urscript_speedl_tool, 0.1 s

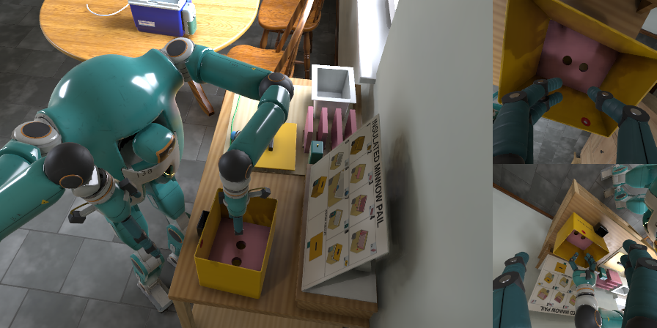R -209 719 441, 28 95 14, -46 0 89, 126, tips 0 -75 146, 12 74 147, -12 74 147. L -21 923 568, 0 100 1, 11 1 -99, 34, tips 0 26 145, 12 -25 147, -12 -25 147. Base. Camera 1942, 0 77 64, 100 0 0

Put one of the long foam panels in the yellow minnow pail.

speedl(in_tool([0.000, 0.000, 0.000, 0.00, 0.00, 0.00]), a=5) # right
rq_move(0) # right
set_thumb([0.000, 0.000, 0.000]) # right
set_index([0.000, 0.000, 0.000]) # right
set_middle([0.000, 0.000, 0.000]) # right
speedl(in_tool([0.149, -0.119, -0.039, 0.02, -0.03, -0.54]), a=5) # left
rq_move(186) # left
set_thumb([0.000, 0.000, 0.000]) # left
set_index([0.000, 0.000, 0.000]) # left
set_middle([0.000, 0.000, 0.000]) # left
set_base([0.000, 0.000, 0.00])
